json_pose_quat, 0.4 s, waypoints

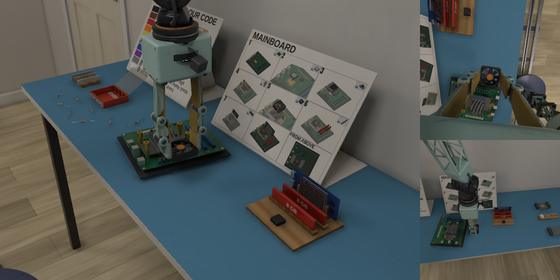R 526 -426 135, 0 -1 -100, -99 12 0, 58. Camera 75 -1125 632, 52 68 -51, 79 -61 0
{"arm": {"position": [0.526, -0.426, 0.135], "rotation": [0.004, 0.664, -0.747, 0.003], "gripper": 0.058}}

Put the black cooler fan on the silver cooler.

{"arm": {"position": [0.568, -0.300, 0.137], "rotation": [0.000, 0.629, -0.777, -0.003], "gripper": 0.049}}
